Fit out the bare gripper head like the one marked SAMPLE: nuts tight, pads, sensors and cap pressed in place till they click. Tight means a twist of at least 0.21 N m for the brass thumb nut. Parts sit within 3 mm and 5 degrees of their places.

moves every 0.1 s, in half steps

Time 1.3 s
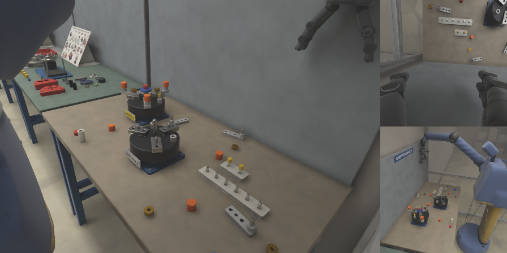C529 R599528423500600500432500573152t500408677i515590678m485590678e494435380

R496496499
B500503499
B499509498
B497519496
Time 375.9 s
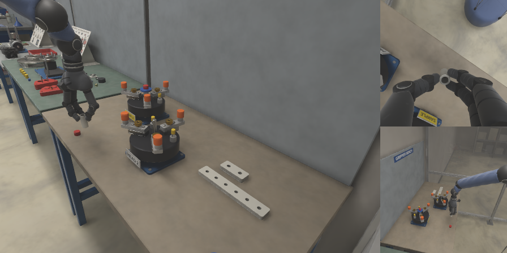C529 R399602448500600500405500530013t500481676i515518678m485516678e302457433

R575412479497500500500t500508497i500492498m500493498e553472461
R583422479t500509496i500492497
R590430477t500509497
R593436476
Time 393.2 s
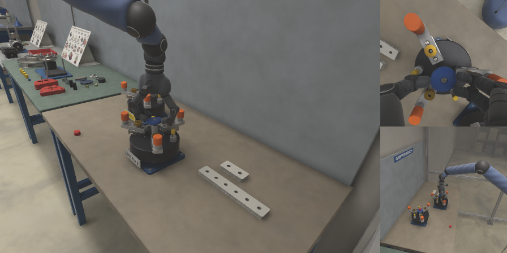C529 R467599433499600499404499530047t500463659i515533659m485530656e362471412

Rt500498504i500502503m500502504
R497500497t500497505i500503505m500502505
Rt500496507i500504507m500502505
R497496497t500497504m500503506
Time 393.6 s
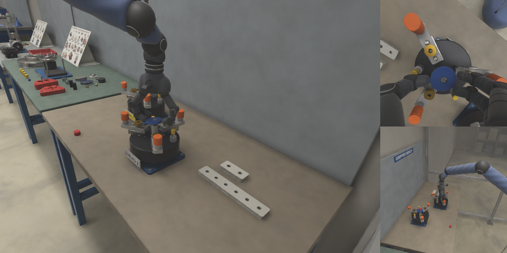C529 R467599433499600499404499530050t500460663i515536663m485530657e361470413

R498494496t500500501i500501502m500505507
Rt500499500m500507508
R497498497t500501499m500509508
hold
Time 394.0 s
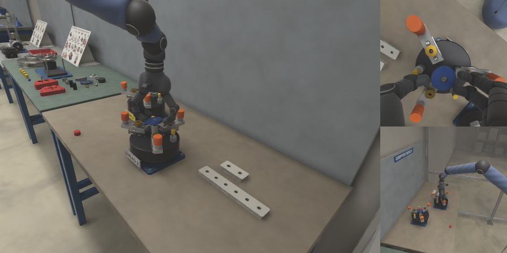C529 R467597433499600499405499530054t500458666i515538666m485530661e361470412

Rm500510507
Rt500501500i500501501m500505503
R498494499t500501499i500501500m500500499
R497488497
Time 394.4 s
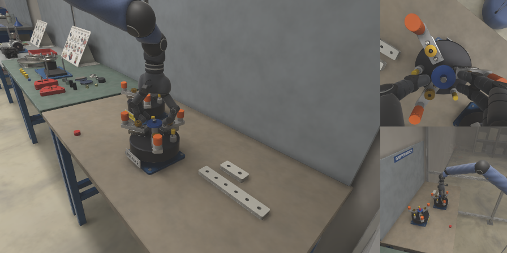C529 R468599433499600498405500530057t500460666i515538666m485539668e361470413

R497484497m500499498
R496474499
R489462501m500501500
R463454510
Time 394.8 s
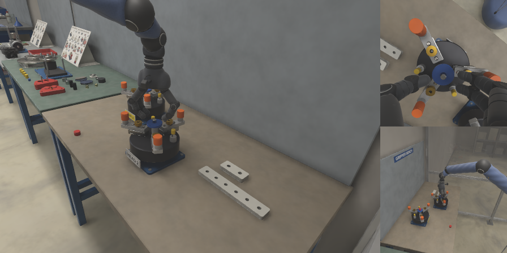C529 R467594433499600498405500530056t500460664i515539666m485538666e359467412

R431452523
R405462532
R394480536
R391496536500500500500e426478532
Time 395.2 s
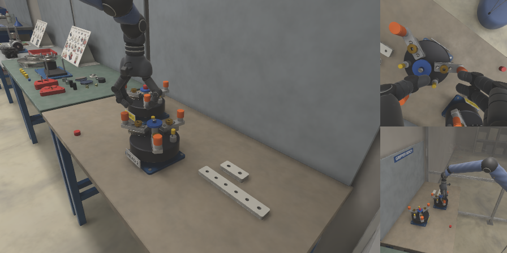C529 R449587439500600499405500530056t500460664i515539666m485538666e343459417

R393506538
R392512535
R391518536
R393524538
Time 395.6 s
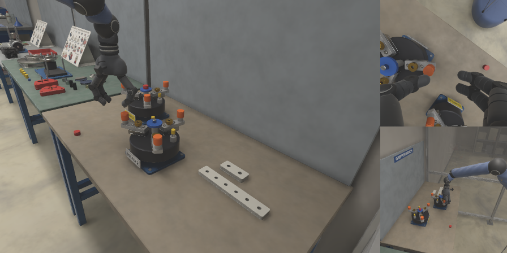C529 R430589446500600499405501530056t500460664i515539666m485538666e324455424

R395528535
R398536534502502501500
R398542534e444510526
R402548533e448516527
